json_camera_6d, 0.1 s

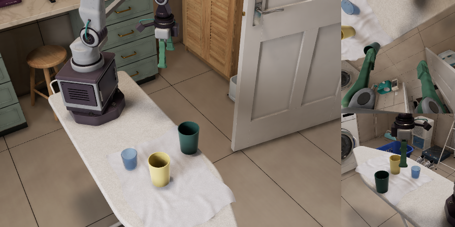R -14 -201 1317, 4 76 65, 24 -64 73, 100. Camera 1874, -4 -76 -64
{"arm": {"position": [-0.014, -0.201, 1.317], "rotation": [-0.970, -0.123, 0.208, 0.238, -0.641, 0.730], "gripper": 0.100}}

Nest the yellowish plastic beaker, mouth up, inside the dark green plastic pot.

{"arm": {"position": [-0.020, -0.156, 1.289], "rotation": [-0.971, -0.122, 0.208, 0.237, -0.634, 0.736], "gripper": 0.100}}
